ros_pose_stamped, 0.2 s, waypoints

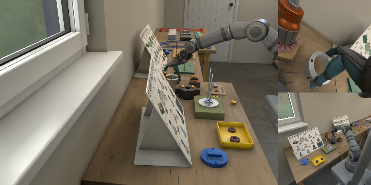R 629 -242 65, 0 0 -100, 91 -42 0, 81, tips 12 -13 102, 18 84 105, 3 85 105. Base. Camera 572 1120 575, 16 -90 -40, -99 -17 -1
pose: {position: {x: 0.6294, y: -0.2424, z: 0.0650}, orientation: {x: -0.843, y: -0.538, z: -0.002, w: 0.000}}
gripper: {position: 0.0806}
thumb: {thumb_x: 0.0115, thumb_y: -0.0131, thumb_z: 0.1021}
index: {index_x: 0.0185, index_y: 0.0844, index_z: 0.1047}
middle: {middle_x: 0.0031, middle_y: 0.0847, middle_z: 0.1054}
base: {forward: 0.0000, left: 0.0000, turn_left: 0.000}

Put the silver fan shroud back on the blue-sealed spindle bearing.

pose: {position: {x: 0.6162, y: -0.2240, z: 0.1114}, orientation: {x: -0.843, y: -0.538, z: -0.002, w: 0.000}}
gripper: {position: 0.0701}
thumb: {thumb_x: 0.0106, thumb_y: 0.0005, thumb_z: 0.1051}
index: {index_x: 0.0176, index_y: 0.0728, index_z: 0.1066}
middle: {middle_x: 0.0039, middle_y: 0.0745, middle_z: 0.1059}
base: {forward: 0.0000, left: -0.0001, turn_left: -0.001}
